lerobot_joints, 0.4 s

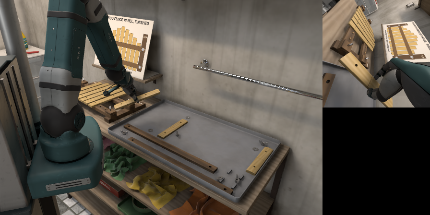R joints -57 14 137 -22 -39, 327 399 150, 49 6 -87, 4 99 9, 18, tips 15 25 124, 15 70 125, 6 44 63. Torso joints 618. Base. Camera 164 -665 650, 23 86 -46, 97 -26 0
{"j1.pos": -57.3, "j2.pos": 14.3, "j3.pos": 137.1, "j4.pos": -21.6, "j5.pos": -38.8, "grip.pos": 18, "thumb_x.pos": 15.0, "thumb_y.pos": 24.7, "thumb_z.pos": 124.0, "index_x.pos": 14.9, "index_y.pos": 70.0, "index_z.pos": 125.0, "middle_x.pos": 6.4, "middle_y.pos": 44.4, "middle_z.pos": 63.2, "t1.pos": 618.4, "forward.pos": 0.0, "left.pos": 0.0, "turn_left.pos": 0.0}

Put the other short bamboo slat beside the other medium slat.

{"j1.pos": -70.4, "j2.pos": 20.8, "j3.pos": 128.4, "j4.pos": -23.5, "j5.pos": -43.7, "grip.pos": 3, "thumb_x.pos": 16.0, "thumb_y.pos": 42.1, "thumb_z.pos": 119.2, "index_x.pos": 17.2, "index_y.pos": 53.1, "index_z.pos": 120.2, "middle_x.pos": 6.4, "middle_y.pos": 44.5, "middle_z.pos": 63.2, "t1.pos": 618.4, "forward.pos": 0.0, "left.pos": 0.0, "turn_left.pos": 0.0}
